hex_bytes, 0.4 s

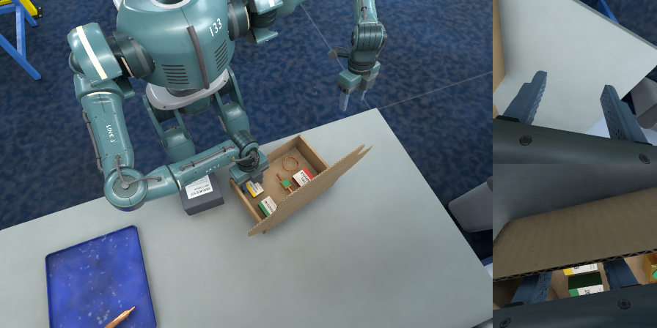R 12 848 314, 11 98 -17, 82 0 57, 49. L 314 698 528, 12 98 -17, 83 0 56, 60. Base. Camera 876, -1 91 42, 100 1 0

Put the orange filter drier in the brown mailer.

77D6D04097FD7FC81B8DA800800800800800800735800800800
